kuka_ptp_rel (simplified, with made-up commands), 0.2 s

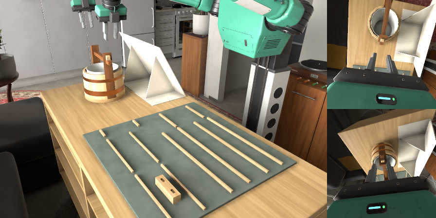R joints 108 29 -118 35 -48 93 88, 778 -356 316, -3 30 -95, -99 -11 -1, 30. L joints 112 2 -118 49 -43 74 134, 742 -38 321, 3 -30 -95, -99 -11 0, 30. Torso joints 710. Base. Camera 996 1038 541, -37 -81 -45, -91 41 0

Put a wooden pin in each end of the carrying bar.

END
